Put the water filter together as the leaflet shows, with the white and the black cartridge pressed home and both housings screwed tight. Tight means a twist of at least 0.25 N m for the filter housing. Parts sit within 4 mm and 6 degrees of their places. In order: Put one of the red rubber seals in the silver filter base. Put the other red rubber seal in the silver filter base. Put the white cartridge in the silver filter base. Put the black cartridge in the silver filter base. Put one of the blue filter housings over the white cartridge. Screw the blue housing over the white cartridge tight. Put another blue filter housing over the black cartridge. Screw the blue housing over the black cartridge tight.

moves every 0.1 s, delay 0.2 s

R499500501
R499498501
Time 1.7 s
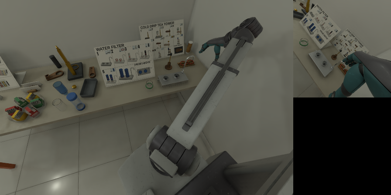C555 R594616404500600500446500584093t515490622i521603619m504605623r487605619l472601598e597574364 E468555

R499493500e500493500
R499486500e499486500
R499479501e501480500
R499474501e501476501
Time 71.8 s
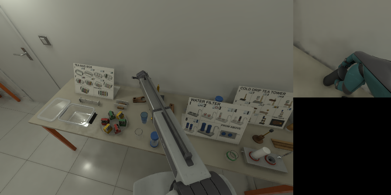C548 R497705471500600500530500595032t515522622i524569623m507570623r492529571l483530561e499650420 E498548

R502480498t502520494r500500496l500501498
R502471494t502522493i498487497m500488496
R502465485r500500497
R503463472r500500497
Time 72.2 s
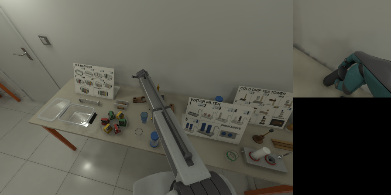C548 R497701471500600500530500595031t515523622i524569623m506569623r492528567l484531558e499647419 E498548

R504464463
R506466459
R506467458
R505469457
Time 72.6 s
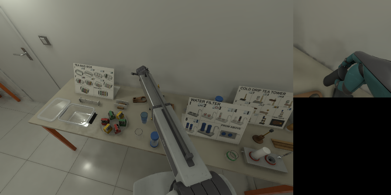C548 R498686460500600500530500595031t515523622i524569623m506569623r492528564l483531556e500634409 E498548

R503468457
R503468458
R504469458
R507470458
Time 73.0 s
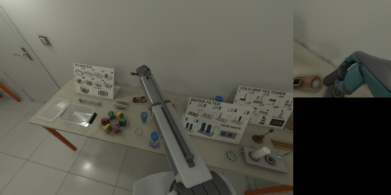C548 R500672442500600501530499595031t515523622i524569623m506569623r492528564l483531556e503622390 E498548

R510472457
R514474457
R520476458
R526479460
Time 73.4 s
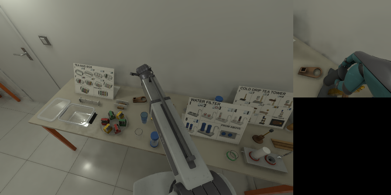C548 R502659424500600501530499595031t515523622i524569623m506569623r492528564l483531556e506612373 E498548

R527483466
R523488475
R515494486
hold
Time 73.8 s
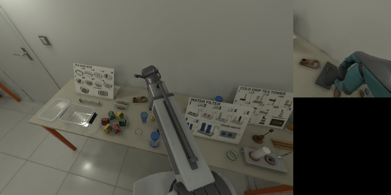C548 R512650407500600501530499595031t515523622i524569623m506569623r492528564l483531556e515605356 E498548

R503500500
hold
hold
hold
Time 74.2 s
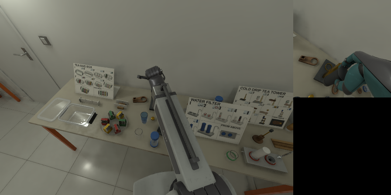C548 R516649403500600500530500595031t515523622i524569623m506569623r492528564l483531556e518603352 E498548

hold
hold
R501500502
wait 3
B497498500
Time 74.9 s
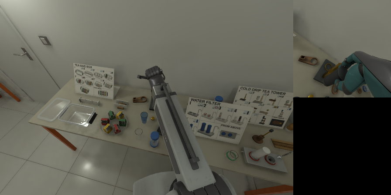C548 R516649404500600500530500595031t515523622i524569623m506569623r492528564l483531556e518603353 E498548

B487493500
B474486499
B462478499
B455473499
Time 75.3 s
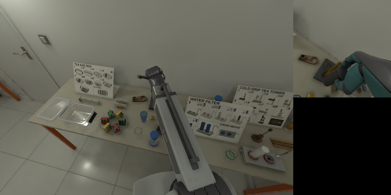C547 R518645410501600500531500595031t515523622i524569623m506569623r492528564l483531556e519599359 E498548

B450471499
B451472499
B456474499
B464479499
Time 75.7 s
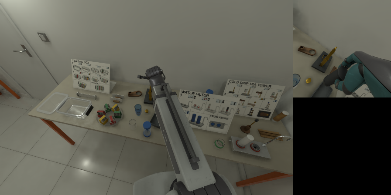C548 R517647404500600500531500595031t515523622i524569623m506569623r492528564l483531556e517602355 E498548

B476486500
Rt503522493
hold
hold
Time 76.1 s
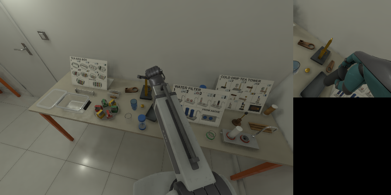C548 R516648405500600500531500595031t515523622i524569623m506569623r492528564l483531556e517603355 E498548

R500499499
hold
hold
hold
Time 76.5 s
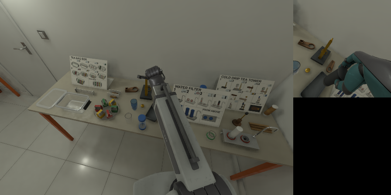C548 R517648404500600500531500595031t515523622i524569623m506569623r492528564l483531556e518602353 E498548

R503500501
R512501500500499500500
R524503500500497500500
R539505500500495500500
R551505500500494500500
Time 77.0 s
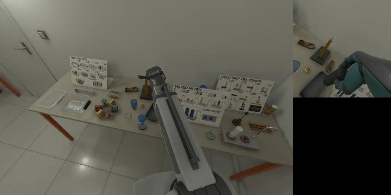C548 R518648404501600500531500595031t515523622i524569623m506569623r492528564l483531556e519603353 E498548

R555505501500494500500
R556505502500494500500
R556505501500493500500
R556506499500493500500
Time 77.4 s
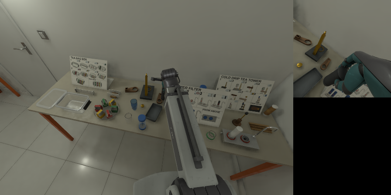C548 R537650404500600500523500597031t515523622i524569623m506569623r492528564l483531556e537604352 E498548

R555507495500494500500
R554508491500494499500
R553509488500494499500
R552510487500494500500
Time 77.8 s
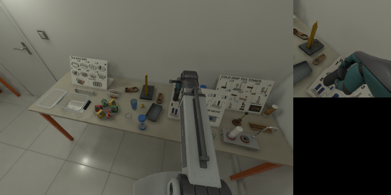C548 R561653403500600500513500599031t515523622i524569623m506569623r492528564l483531556e558607351 E498548

R551510486500495500500
R551509486500495499500
R552509486500495499500
R552509486500496500500
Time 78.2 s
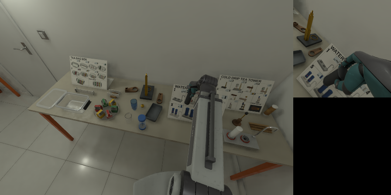C548 R583657397500600500504500600031t515523622i524569623m506568623r492528564l483531556e577610346 E498548

R552510485499496500500
R552510485499497499500
R552509484500497499500
R551509483500497500500
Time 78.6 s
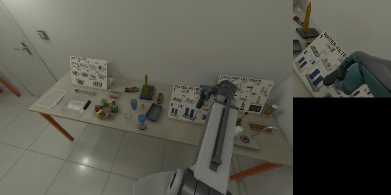C548 R605661391500600501497499600031t515523622i524569623m506568623r492528564l483531556e597613342 E498548

R550510484499497500500
R551510484499497499500
R551509484499498499500
R550508483500498500500
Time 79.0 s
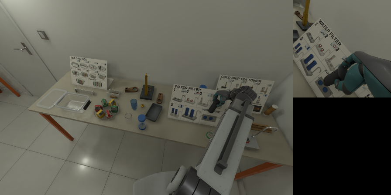C548 R627665384499600501492499600031t515523622i524569623m506568623r492528564l483531556e616617337 E498548

R550509482500498500500
R550510482499497499500
R548511482499497499500
R547512480t501522493
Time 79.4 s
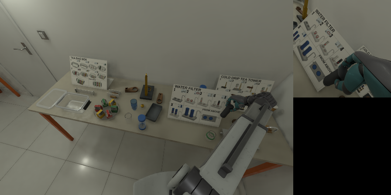C548 R648669376499600501488499599031t515523622i524569623m506568623r492528564l483531556e637620332 E498548

R545513476500498500500
R543514471500497500500
R537514464499497499500
R529514459499497499500
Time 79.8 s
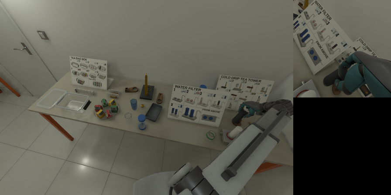C548 R669675367499600501484499599031t515523622i524568623m506569623r492528564l483531556e656624326 E498548

R520513463
R513511470500499500500
R507507479499499500500
R503504488499499499500
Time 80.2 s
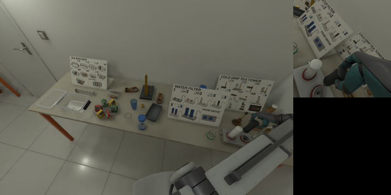C548 R682681350500600501480499598031t515523622i524568623m506569623r492528564l483531556e668629313 E498548

R501502495
R500501498
hold
hold
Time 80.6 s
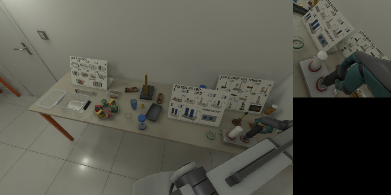C548 R684683344500600500479500598031t515523622i524568623m506569623r492528564l483531556e670631308 E498548

Rt503522494
hold
hold
hold
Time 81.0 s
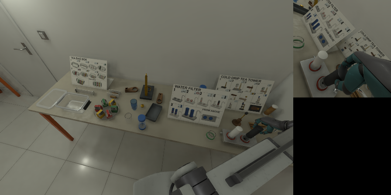C548 R684683344500600500479500598031t515523622i524568623m506568623r492528564l483531556e670631308 E498548

hold
R498499501
hold
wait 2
R499503500t502523493i498487497m500488496
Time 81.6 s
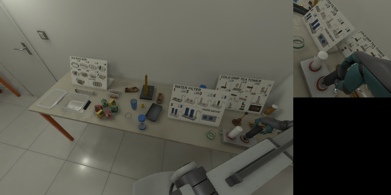C548 R684683344500600500479500598031t515523622i524568623m506568623r492528564l483531556e670631308 E498548

R498509499
R499515500
R499518501
R499515502
R500511501
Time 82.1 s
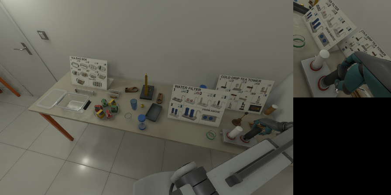C548 R684687343500600500479500598031t515523622i524568623m506568623r492528564l483531556e670634307 E498548

R500508501
R500508500
R499508500
R499509501
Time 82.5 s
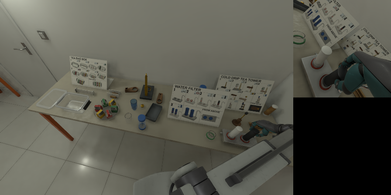C548 R684693343500600500479500598031t515523622i524568623m506568623r492528564l483531556e670639308 E498548

R499509501
R499510501
R499511501
R500509501t503524493i498486497m499487496
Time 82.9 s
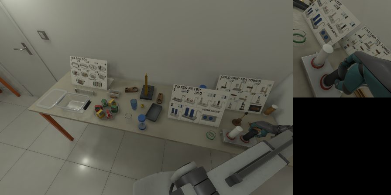C548 R684695343501600500479500598030t515523622i524568623m506568623r492528564l483531556e670641308 E498548

R499509501t503526492
Rt503527491i498485497
hold
Ri498486496m500487495
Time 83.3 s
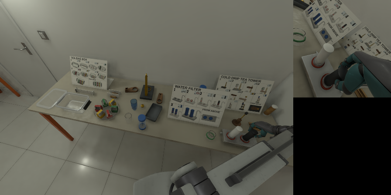C548 R684696344501600500479500598030t514523622i524568623m506568622r492528564l483531556e671642308 E498548

Rt503526492i499487497m500488496
Rt503525492
R500508500t504527491i498487497m500487496
R499503500
R499498500
R499496500
R499495500t503525492m500488496
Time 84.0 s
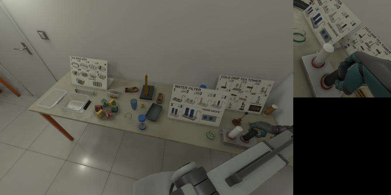C548 R684696344501600500479500598030t514523622i523568623m506568623r492528564l483531556e670642308 E498548

Rt503524493i499488497
Rt503522493i499489497m500489496
R499496501t502520495i499490498m500490497
Rt502518495m500491497
Rt501514497i499493499m500493498
Rt500505499i499497500m500497499r500500499
Rt500500499i500500499m500500499r500500499
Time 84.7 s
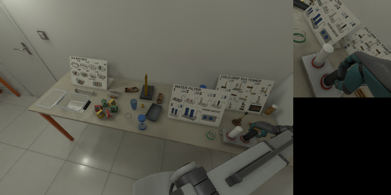C548 R682693346500600500479500598031t514522622i524568623m506568623r492528564l483531556e668639311 E498548

Ri500501500m500501500r499500500
Rt500500499r499500500
Rt500499500i500501500m500501500r500500499
Rt500497500i500503499m500503499r500500499
